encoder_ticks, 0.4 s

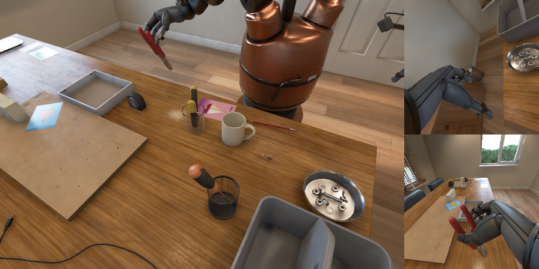R joints -11 -2 -54 133 77 -61 20, 208 -590 1085, 38 -67 -64, -88 -48 -1, 48, tips 10 10 105, 17 70 105, 3 70 106, -11 64 101. L joints -45 50 -32 85 -20 24 39, 592 -27 1033, 0 0 -100, -100 0 0, 81, tips 13 10 103, 18 -89 104, 3 -89 105, -11 -90 102. Torso joints 130. Camera 881 -596 1359, -67 14 -73, 25 97 -5
1921,2021,1431,3558,2929,1350,2280,48,10,10,105,17,70,105,3,70,106,-11,64,101,1536,2619,1684,3017,1817,2322,2492,81,13,10,103,18,-89,104,3,-89,105,-11,-90,102,130

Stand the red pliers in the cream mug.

1843,2081,1535,3529,3055,1240,2300,33,14,42,97,17,51,102,3,59,103,-10,62,102,1536,2618,1684,3018,1817,2321,2492,81,13,10,103,18,-89,104,3,-89,105,-11,-90,102,130
